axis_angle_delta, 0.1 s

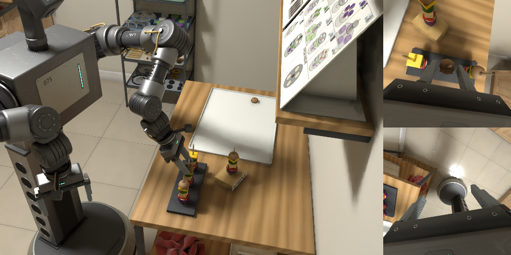R 402 -309 224, 0 0 -100, -57 -82 0, 110. L 569 85 114, 52 16 -84, 29 -96 0, 49. Base. Camera 1005 -741 1053, -35 69 -63, 88 48 3

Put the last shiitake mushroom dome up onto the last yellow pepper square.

left position: -0.4 -0.1 0.6; rotation: 0.70 0.02 0.72 0.1
base: 0.0 0.0 0.0
